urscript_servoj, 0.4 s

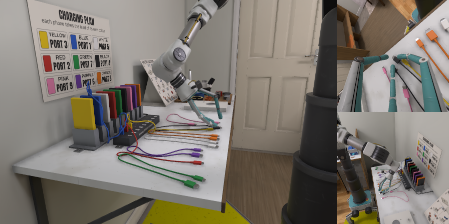R joints 69 37 -122 95 95 -81 36, 294 -281 34, -62 -26 -74, 69 28 -67, 31, tips 0 -22 199, 19 11 200, -19 11 200. Torso joints 520. Base. Camera 214 562 286, 30 -92 -25, -95 -30 -2
servoj([1.2090, 0.6451, -2.1312, 1.6576, 1.6538, -1.4079, 0.6370])
rq_move(210)
set_thumb([0.000, -0.022, 0.199])
set_index([0.019, 0.011, 0.200])
set_middle([-0.019, 0.011, 0.200])
set_torso([0.520])
set_base([0.000, 0.000, 0.0000])

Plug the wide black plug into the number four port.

servoj([1.2092, 0.6426, -2.1333, 1.6592, 1.6473, -1.4090, 0.6382])
rq_move(219)
set_thumb([0.000, -0.017, 0.200])
set_index([0.015, 0.009, 0.200])
set_middle([-0.015, 0.009, 0.200])
